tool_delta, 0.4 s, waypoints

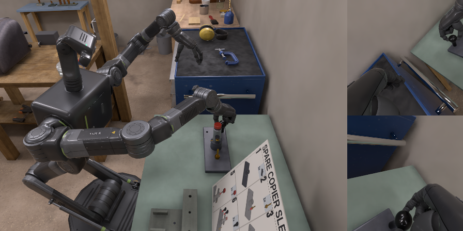R 178 728 807, 1 100 1, 90 -1 44, 16, tips 15 27 124, 15 70 125, 6 45 69, -10 42 62, -22 40 57. L 39 559 1093, 0 100 0, -95 0 30, 96, tips 15 12 123, 21 -106 124, 4 -106 125, -13 -107 122, -28 -104 102. Base. Camera 1617, -4 64 77, 100 6 0

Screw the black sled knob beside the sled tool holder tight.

R500500498500500500503t486500500i513501500m500500499r500500499l500500500 L501500500500500500500 B500499499
